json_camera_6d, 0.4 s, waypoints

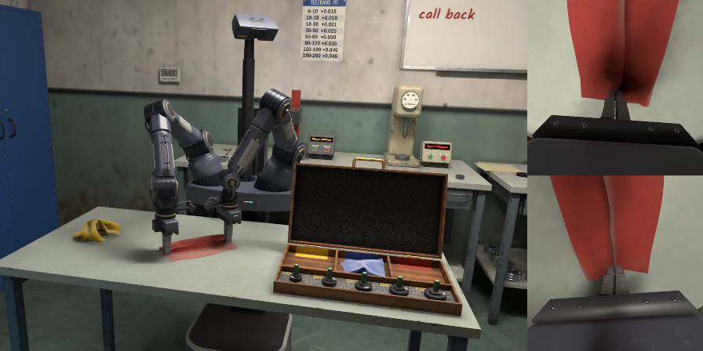R -330 256 1494, -3 97 24, 51 22 -83, 2. L -131 233 1611, -4 97 24, -51 -23 83, 2. Base. Camera 636, 3 -97 -24
{"right": {"position": [-0.330, 0.256, 1.494], "rotation": [0.858, -0.095, 0.505, 0.513, 0.220, -0.830], "gripper": 0.002}, "left": {"position": [-0.131, 0.233, 1.611], "rotation": [-0.857, 0.089, -0.508, -0.514, -0.226, 0.827], "gripper": 0.002}, "base": [0.000, 0.000, 0.000]}

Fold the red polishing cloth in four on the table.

{"right": {"position": [-0.329, 0.261, 1.492], "rotation": [0.858, -0.096, 0.505, 0.513, 0.221, -0.830], "gripper": 0.017}, "left": {"position": [-0.129, 0.237, 1.609], "rotation": [-0.857, 0.096, -0.506, -0.514, -0.221, 0.829], "gripper": 0.017}, "base": [0.000, 0.000, 0.000]}
